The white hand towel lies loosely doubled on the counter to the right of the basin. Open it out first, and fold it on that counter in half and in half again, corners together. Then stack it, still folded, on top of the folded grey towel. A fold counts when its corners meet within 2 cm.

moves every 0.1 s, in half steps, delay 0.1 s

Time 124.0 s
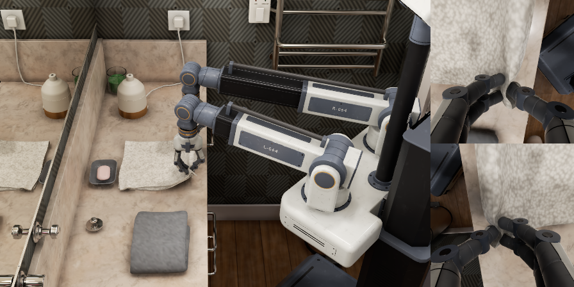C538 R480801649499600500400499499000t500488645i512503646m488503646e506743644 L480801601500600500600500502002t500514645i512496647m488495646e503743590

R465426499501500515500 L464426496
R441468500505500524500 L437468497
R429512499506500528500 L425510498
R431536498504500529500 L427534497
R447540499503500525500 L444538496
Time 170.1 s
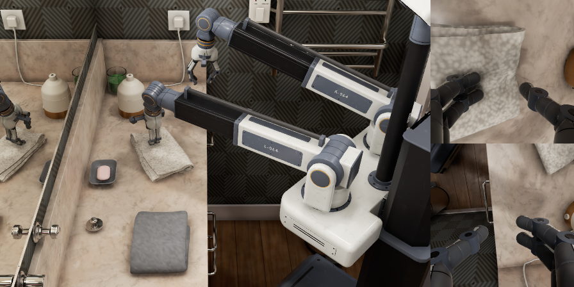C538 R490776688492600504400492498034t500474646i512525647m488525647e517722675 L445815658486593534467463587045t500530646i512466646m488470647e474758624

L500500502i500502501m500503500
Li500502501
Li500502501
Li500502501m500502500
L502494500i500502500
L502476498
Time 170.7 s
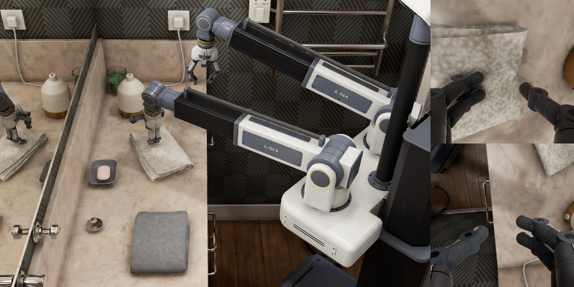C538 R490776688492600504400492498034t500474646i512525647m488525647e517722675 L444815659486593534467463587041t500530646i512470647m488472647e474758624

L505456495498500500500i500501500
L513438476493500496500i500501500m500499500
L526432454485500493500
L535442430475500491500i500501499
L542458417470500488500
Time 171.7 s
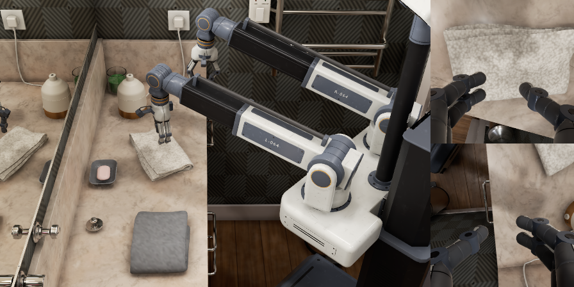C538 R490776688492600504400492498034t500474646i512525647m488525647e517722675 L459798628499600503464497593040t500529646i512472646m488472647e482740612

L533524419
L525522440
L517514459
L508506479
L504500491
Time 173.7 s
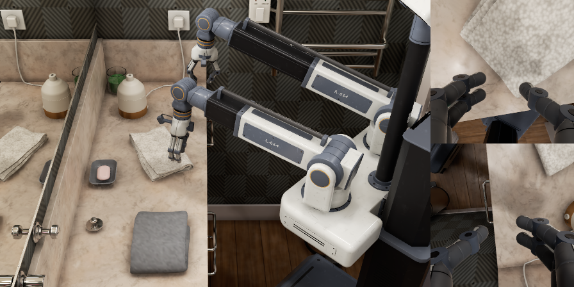C538 R490776688492600504400492498034t500474646i512525647m488525647e517722675 L473805619491599490539513591040t500529646i512472646m488472647e501747611

L518502512493540503500
L518502512493540503500
L518502514493540503500
L518502514493538503500
L518502514495538503500
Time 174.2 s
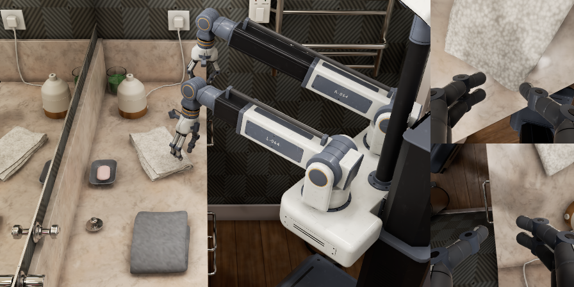C538 R490776688492600504400492498034t500474646i512525647m488525647e517722675 L477807622485598489566519573040t500529646i512472646m488472647e506749613

L518502512495540503500
L518502512494538501500
L516502512494534501500
L512500509496528501500
L509498504498516502500
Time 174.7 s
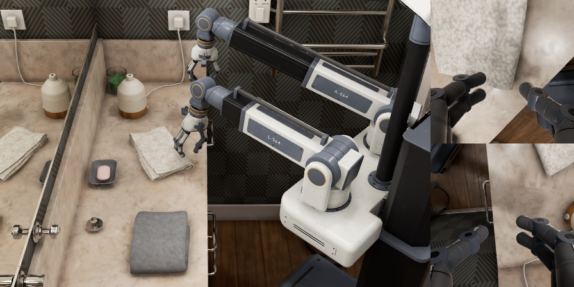C538 R490776688492600504400492498034t500474646i512525647m488525647e517722675 L481808625479597490587524544040t500529646i512472646m488472647e513750615

hold
hold
hold
L500514500
L498530502
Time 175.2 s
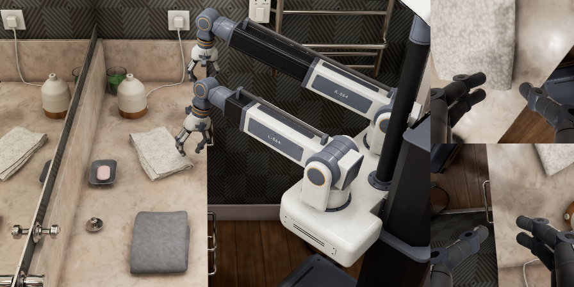C538 R490776688492600504400492498034t500474646i512525647m488525647e517722675 L482808626478597490589524540040t500529646i512472646m488472647e514751615

L498536502
L500534500
L502530500
L502524498
L502512498
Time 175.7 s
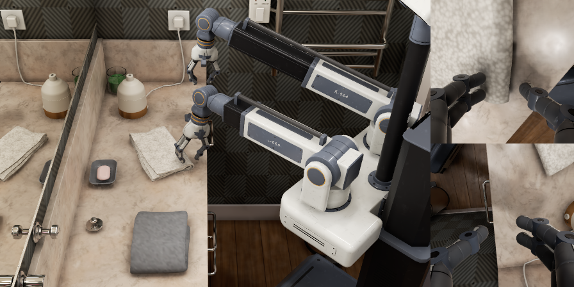C538 R490776688492600504400492498034t500474646i512525647m488525647e517722675 L481817626478597490589524540040t500529646i512472646m488472647e514758616

hold
hold
hold
L498500498500502502500t500495500i500504500m500505500
L496502497
L496500497499500504500t500495500i500504500m500505500
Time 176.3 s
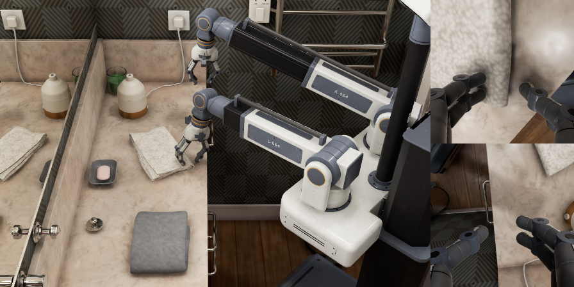C538 R490776688492600504400492498034t500474646i512525647m488525647e517722675 L481819626477597490589525539037t500527646i512474646m488474647e514759615

L496498497497500505500t500495500i500504500m500505500
L496498497496500509500t500495500i500504500m500505500
L496498497495500513500t500495500i500504501m500505500
L496498497493500515500t500495500i500504501m500505500
L496498497492500517500t500495500i500504500m500505500
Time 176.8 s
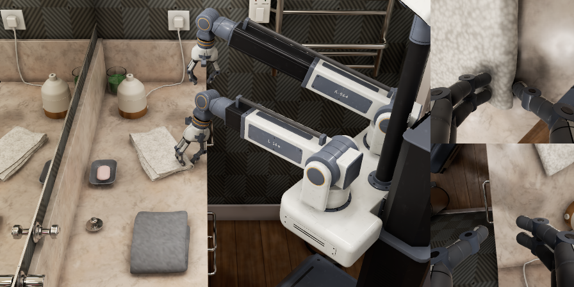C538 R490776688492600504400492498034t500474646i512525647m488525647e517722675 L480819625470594487586533538023t500520646i512480647m488481647e517761617

L498500498492500521500t500495500i500505500m500505500
L498500498488500526500t500495500i500505500m500505500
L498500498486500530500t500495500i500505500m500505500
L498500498486500530500t500495500i500505500m500506500
L500500498488500526500t500495500i500506500m500506500
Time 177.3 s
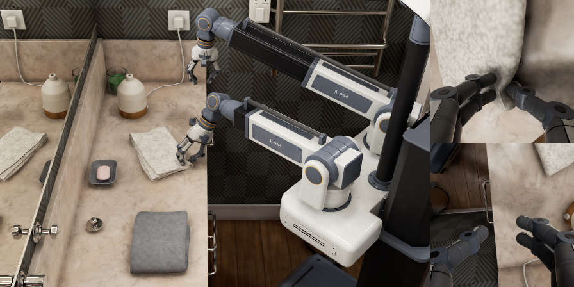C538 R490776688492600504400492498034t500474646i512525647m488525647e517722675 L478819625451584478577554534010t500513646i512486647m488487647e526766620

L500498500492500521500t500494500i500506500m500507500
Lt500494499i500506499m500507499
Lt500498499i500507499m500509498
Li500508499m500510498
Li500508499m500505498
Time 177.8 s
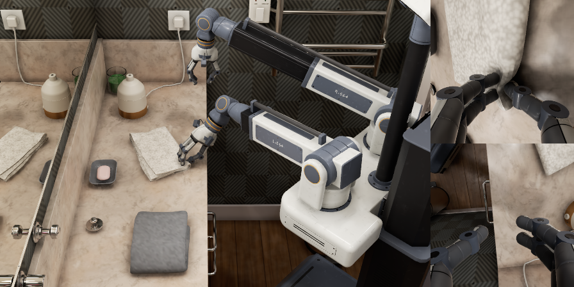C538 R490776688492600504400492498034t500474646i512525647m488525647e517722675 L478819625441577474570564531005t500512647i512490648m488490648e529769621

Li500509499
Lt500491496i500508496m500509496
Lt500479489i500517491m500519491
L497486495506500489500t500469481i500525485m500527485
L493472494511500476500t500466479i500527484m500529484
L487462493515500466500
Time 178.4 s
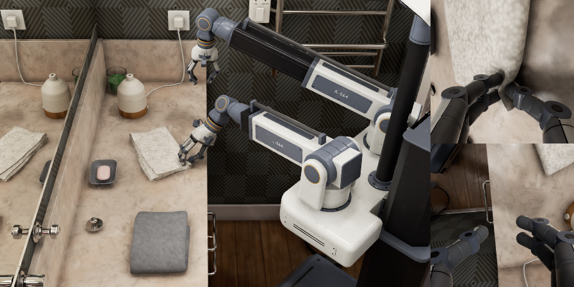C538 R490776688492600504400492498034t500474646i512525647m488525647e517722675 L477818624445580476573560533000t500511646i512494647m488494647e525765620

L485460493516500464500t500468480
L486462491518500465500
L486466491518500465500
L484470490516500463500m500526485
L482472490516500463500
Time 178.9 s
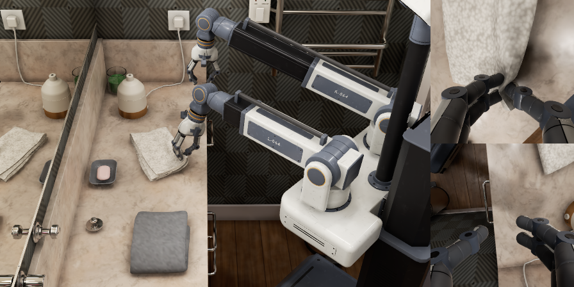C538 R490776688492600504400492498034t500474646i512525647m488525647e517722675 L474810623471595487587532538000t500511646i512495647m488495647e511753615

L480474490518500465500
L480474488518500465500
L482478490516500463500
L484480490516500463500
L484484490516500464500i500524486
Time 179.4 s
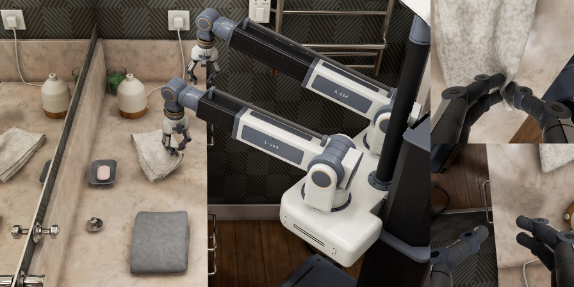C538 R490776688492600504400492498034t500474646i512525647m488525647e517722675 L469804621507600503591493540000t500512646i512495646m488496646e485745606

L484488490516500464500t500467479
L484492490518500463500
L486494491518498465500
L489496494515500468500
L491498494512500474500
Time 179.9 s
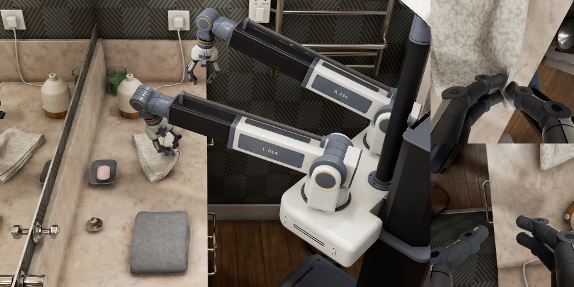C538 R490776688492600504400492498034t500474646i512525647m488525647e517722675 L466802619537591517583459537000t500512646i512496646m488496646e465748599

L495496497507500485500
hold
hold
hold
hold
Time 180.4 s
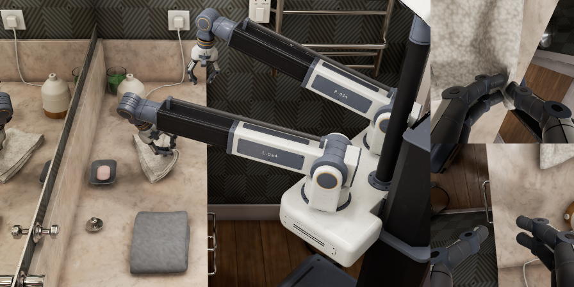C538 R490776688492600504400492498034t500474646i512525647m488525647e517722675 L465801619545587520579450535000t500512646i512496646m488496646e460750597

hold
L510514502501500496500
L515532505504500493500
L521544508504500491500
L523542509504500491500
L523538509504500491500
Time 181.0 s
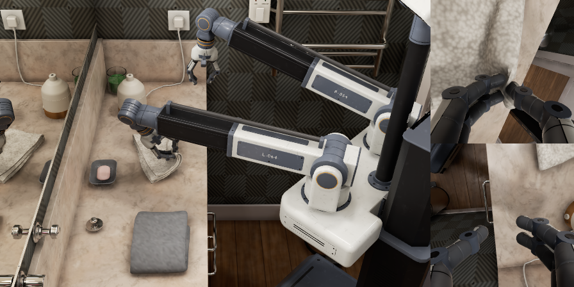C538 R490776688492600504400492498034t500474646i512525647m488525647e517722675 L468809620550584522577446534000t500512646i512496646m488496646e461758598

L521534507506500491500
L515528505504500493500
L510522502503500495500
L504512501
hold
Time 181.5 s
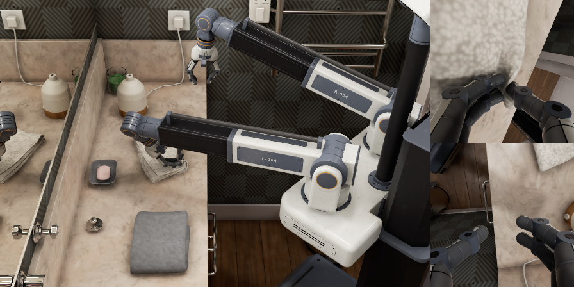C538 R490776688492600504400492498034t500474646i512525647m488525647e517722675 L471816622555580524573440532000t500512646i512496645m488496646e461766598

L502498500
hold
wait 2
L498480498499500504500
L493462494496500509500
L486444491493500513500
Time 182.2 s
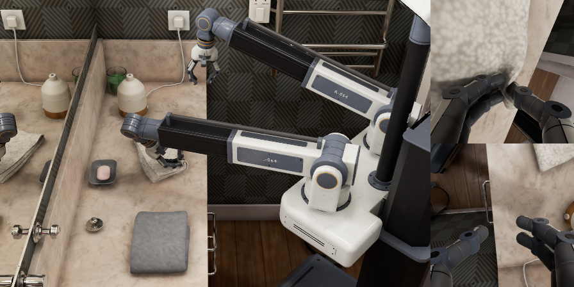C538 R490776688492600504400492498034t500474646i512525647m488525647e517722675 L471815621554581524574441533000t500512646i512496645m488496646e462762598

L480436490493500513500
L474444486496500511500
L472462486496500507500
L478490487500500502500
L486508491502500498500
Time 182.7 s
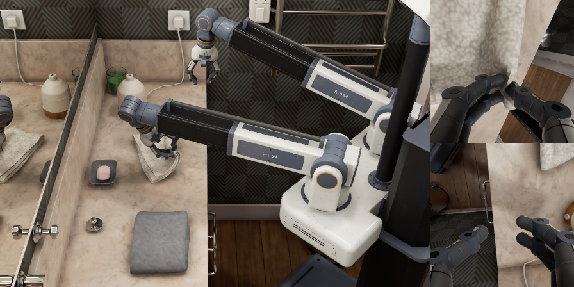C538 R490776688492600504400492498034t500474646i512525647m488525647e517722675 L464803619546587520579450535000t500512646i512496646m488496646e459751597

L493512494
L498504498500500498500
hold
hold
L506510501
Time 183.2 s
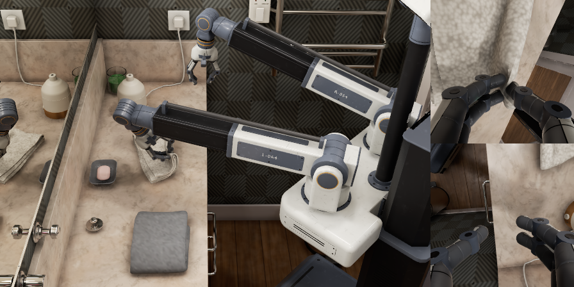C538 R490776688492600504400492498034t500474646i512525647m488525647e517722675 L462805618547586521578448535000t500512646i512496646m488496646e457754596

L509526504
L511532504500500498500
L511530504503500496500
L512526502
L512522502
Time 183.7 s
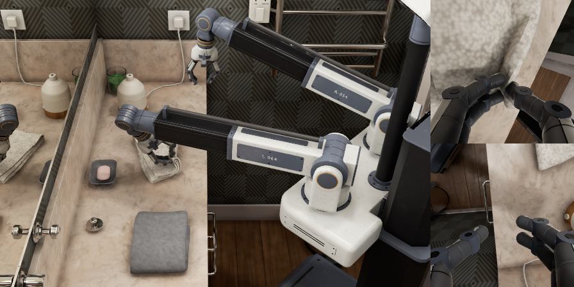C538 R490776688492600504400492498034t500474646i512525647m488525647e517722675 L464812619549584522577446534000t500512646i512496646m488496646e458761597

L511518504500500498500
L511518504
hold
hold
hold
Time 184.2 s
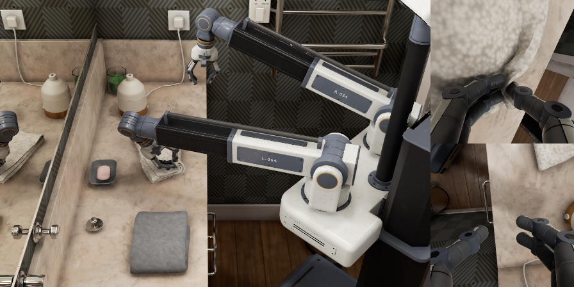C538 R490776688492600504400492498034t500474646i512525647m488525647e517722675 L466817619550584522577446534000t500512646i512496645m488496646e459764597

Lt500501497
Lt500522502
Lt500530503
Lt500530501
Lt500530498
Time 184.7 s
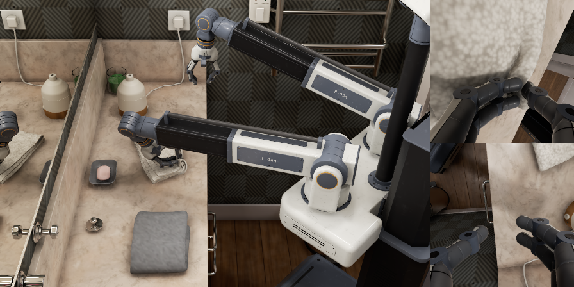C538 R490776688492600504400492498034t500474646i512525647m488525647e517722675 L466817619550584522577446534005t500540649i512518634m488519634e459764597

Lt500522497
hold
hold
hold
hold
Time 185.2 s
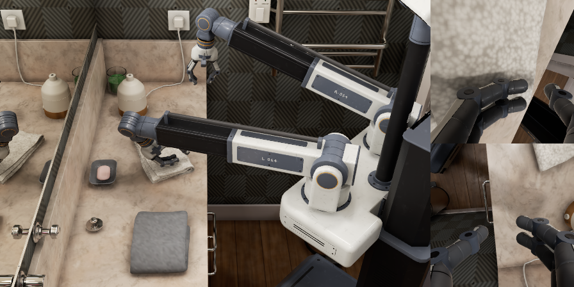C538 R490776688492600504400492498034t500474646i512525647m488525647e517722675 L466817619550584522577446534025t500562646i512519632m488521632e459764597

L502498498
hold
L502494500500500502500t500496500i500482509m500482509
L502474500496500511500t500491500i500458514m500456515
L504454501489498522500t500493500
L505446497484490527500
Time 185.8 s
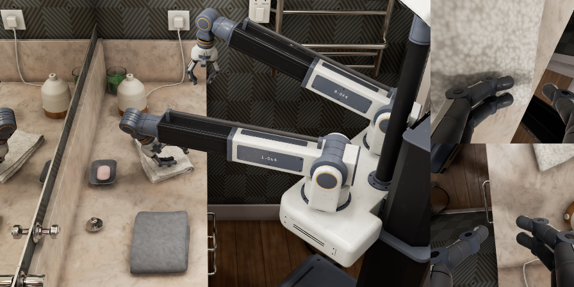C538 R490776688492600504400492498034t500474646i512525647m488525647e517722675 L466813620543588519580453536049t500555646i512489645m488490645e463758598

L503450496482482525500
L499466494484472519500t500498500m500496500
L497480493487466512500t500494500
L496490491491464506500t500489499
L495492493491462504500t500486499
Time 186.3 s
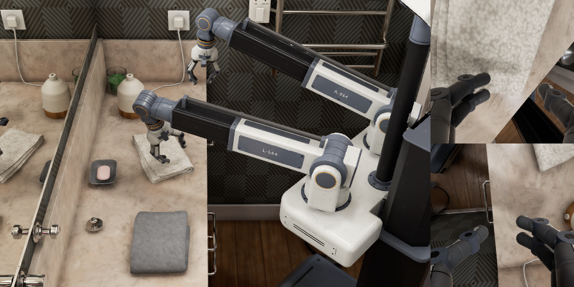C538 R490776688492600504400492498034t500474646i512525647m488525647e517722675 L465806618526595515576470558057t500552646i512478646m488477647e472749599

L495494493491462504500t500487500
L497496493491462504500t500488500
L498496491491462504500t500488500
L496496491491462504500t500488500
L496494491491462504500t500498500i500502500m500502500
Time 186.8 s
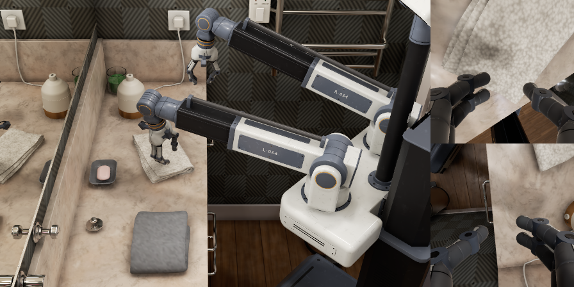C538 R490776688492600504400492498034t500474646i512525647m488525647e517722675 L463805616518597515552478582038t500532645i512477646m488477647e475748598

L495496493491462504500t500489497i500509497m500509497
L497496493491462504500t500497500i500501500m500501500
L497496493491462502500t500488497i500506498m500506498
L497494493491462502500t500500501i500495501m500495501
L495494493491462504500i500495501
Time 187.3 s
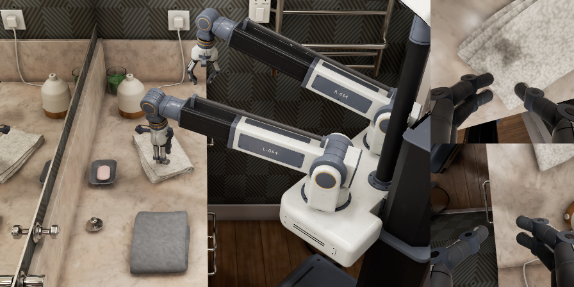C538 R490776688492600504400492498034t500474646i512525647m488525647e517722675 L461805614510599512518487597021t500521644i512482645m488482645e478747597

L495496493491462504500
L497496493491462504500i500497501m500497501
L495494493491462504500
L495494493491462504500
L495496493491462504500
